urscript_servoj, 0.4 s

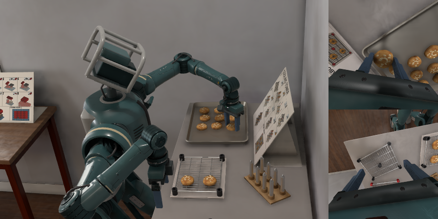R joints 39 93 -5 130 -65 113 -136, 266 -364 234, 0 0 -100, 0 100 0, 110. L joints 98 55 -102 100 -86 84 -91, 470 278 78, 0 0 -100, -71 71 0, 52. Torso joints 357. Base. Camera 539 -1399 1127, -19 85 -49, 98 16 -11
servoj([0.6735, 1.6221, -0.0907, 2.2622, -1.1410, 1.9807, -2.3788]) # right
rq_move(0) # right
servoj([1.7112, 0.9640, -1.7748, 1.7465, -1.5078, 1.4664, -1.5843]) # left
rq_move(134) # left
set_torso([0.357])
set_base([0.000, 0.000, 0.0000])

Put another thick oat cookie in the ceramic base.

servoj([0.7047, 1.6096, -0.1163, 2.2625, -1.1448, 1.9918, -2.3731]) # right
servoj([1.7455, 0.8445, -1.7591, 1.8775, -1.4759, 1.4808, -1.3388]) # left
rq_move(136) # left
